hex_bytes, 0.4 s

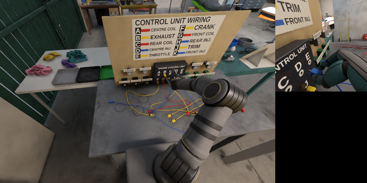R 306 556 631, -12 57 81, 99 1 14, 3, tips 15 28 104, 14 50 105, 6 38 53. Base. Head -8 49. Camera 706, 0 75 66, 100 0 0

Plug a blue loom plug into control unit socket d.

8008108B7800800800FFF8017E880B80081380C800800800800800800800800
